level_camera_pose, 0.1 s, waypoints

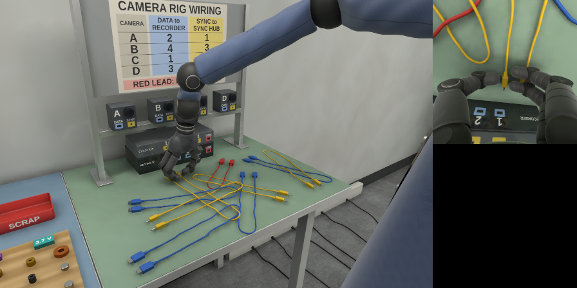R -123 490 895, -14 99 9, -73 -5 -68, 18, tips 0 -21 158, 15 20 160, -15 19 160. Base. Camera 1296, 1 38 93, 100 -2 0
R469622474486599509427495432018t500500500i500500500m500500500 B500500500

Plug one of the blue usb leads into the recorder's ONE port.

R470623473486599509427496432008t500505501i500493500m500493500
